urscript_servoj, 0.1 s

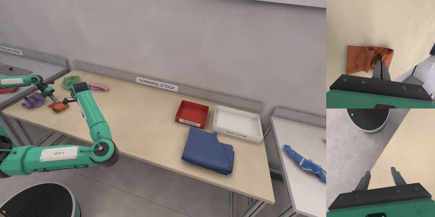R joints 99 59 -78 121 -76 104 -80, 469 -269 198, 1 1 -100, 59 81 1, 61. L joints 75 63 -79 106 -71 61 43, 573 240 49, 10 -61 -79, 11 -78 61, 3. Torso joints 530. Base. Camera 12 -966 901, 70 35 -62, 49 -87 7
servoj([1.7330, 1.0275, -1.3600, 2.1039, -1.3200, 1.8169, -1.3934]) # right
rq_move(114) # right
servoj([1.3111, 1.1059, -1.3850, 1.8487, -1.2359, 1.0589, 0.7449]) # left
rq_move(249) # left
set_torso([0.530])
set_base([0.000, 0.000, 0.0000])

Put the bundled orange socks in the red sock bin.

servoj([1.3562, 1.0874, -1.4155, 1.8572, -1.3195, 1.1347, 0.8296]) # left
rq_move(255) # left
set_base([0.000, 0.000, -0.0004])
